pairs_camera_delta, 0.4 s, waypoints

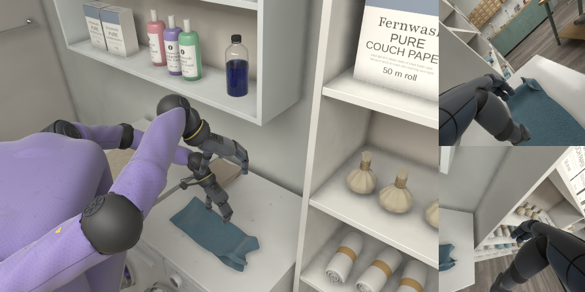R 9 55 891, 5 82 57, 100 -7 1, 83, tips 17 -11 104, 26 92 107, 7 92 107. L -5 242 1302, 7 84 54, -74 -32 59, 62, tips 17 -1 105, 26 -79 107, 7 -79 107. Camera 1062, -5 -82 -57

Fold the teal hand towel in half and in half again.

R: position x=-1 y=+0 z=+0 | L: position x=+8 y=+84 z=+55 rotation rx=-0.2 ry=+2.0 rz=+1.1 grip=+1 thumb thumb_x=+0 thumb_y=+1 thumb_z=+0 index index_x=+0 index_y=+0 index_z=+0 middle middle_x=+0 middle_y=+0 middle_z=+0
